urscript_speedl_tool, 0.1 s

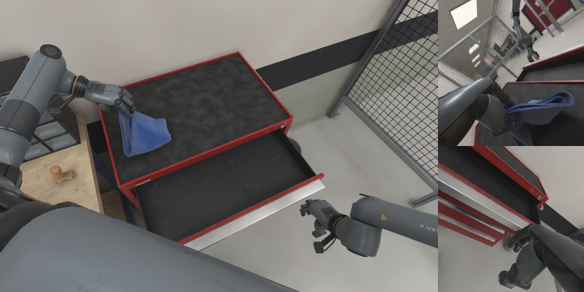R 298 761 188, 4 100 -8, -19 9 98, 51, tips 17 13 123, 27 81 125, 6 81 125, -16 82 121. L -297 575 490, 34 93 12, -94 33 10, 4, tips 18 -29 124, 24 -50 125, 6 -49 126, -13 -48 121. Camera 1663, 0 84 54, 100 0 0

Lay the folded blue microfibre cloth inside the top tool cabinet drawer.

speedl(in_tool([0.000, 0.000, 0.000, 0.00, 0.00, 0.00]), a=5) # right
rq_move(119) # right
set_thumb([0.000, 0.000, 0.000]) # right
set_index([0.000, 0.000, 0.000]) # right
set_middle([0.000, 0.000, 0.000]) # right
set_ring([0.000, 0.000, 0.000]) # right
speedl(in_tool([0.045, 0.050, 0.022, -0.13, -0.08, -0.24]), a=5) # left
rq_move(255) # left
set_thumb([0.000, 0.000, 0.000]) # left
set_index([0.000, 0.000, 0.000]) # left
set_middle([0.000, 0.000, 0.000]) # left
set_ring([0.000, 0.000, 0.000]) # left
